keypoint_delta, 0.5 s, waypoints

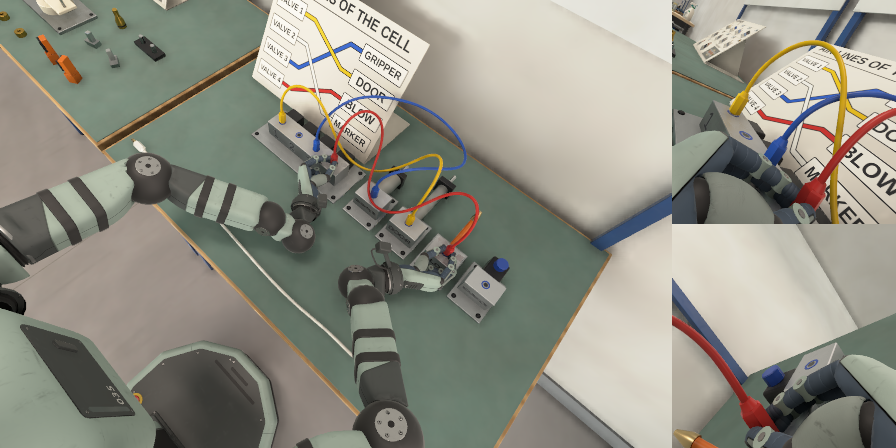R 273 679 284, 66 9 75, 75 0 -66, 9, tips 20 29 104, 17 51 106, 7 50 105, -8 36 47. L 35 677 502, 74 11 66, 66 4 -75, 6, tips 15 -32 103, 15 -50 105, 6 -51 106, -8 -36 47. Base. Camera 738, 6 89 45, 100 -7 0

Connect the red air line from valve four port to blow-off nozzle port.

R502498500504507495491507507t499518493i499488495m498490495r500500500 L503508500498503503506504495t502470482i502519492m498519489r500500500 B500500500
